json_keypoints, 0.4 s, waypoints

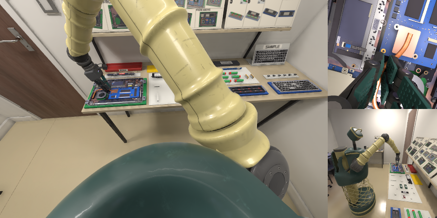R 782 62 38, -6 -17 -98, -92 39 -1, 8. Base. Head -27 54. Camera 115 -33 541, 53 -27 -81, -45 -89 0
{"arm": {"points": [789.8, 81.9, 156.2, 794.8, 56.2, 38.3, 769.2, 67.1, 38.1]}, "base": [0.0, 0.0, 0.000], "head": [-0.471, 0.938]}

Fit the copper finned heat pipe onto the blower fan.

{"arm": {"points": [790.0, 81.4, 155.4, 801.6, 53.0, 37.5, 763.0, 69.3, 37.2]}}
